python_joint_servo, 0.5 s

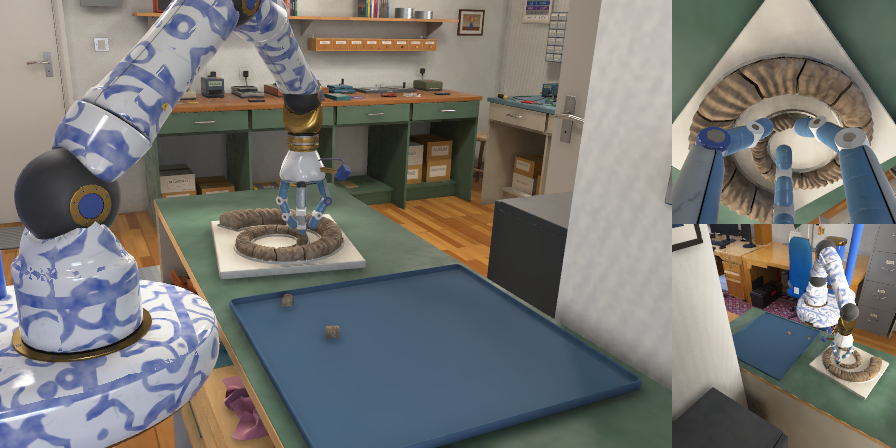R joints -24 40 21 88 -16 54 -137, 481 340 62, 0 0 -100, -99 -10 0, 26, tips 0 -21 147, 18 10 147, -18 10 147. Torso joints 530. Base. Camera 78 -716 441, 39 86 -32, 91 -41 2
arm.servo_j([-0.415, 0.694, 0.360, 1.538, -0.274, 0.941, -2.388])
arm.gripper.move(0.026)
arm.move_thumb(0.000, -0.021, 0.147)
arm.move_index(0.018, 0.010, 0.147)
arm.move_middle(-0.018, 0.010, 0.147)
torso.move(0.530)
base.move(0.000, 0.000, 0.000)

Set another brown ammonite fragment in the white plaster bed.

arm.servo_j([-0.500, 0.641, 0.373, 1.640, -0.277, 0.894, -2.269])
arm.move_thumb(0.000, -0.022, 0.147)
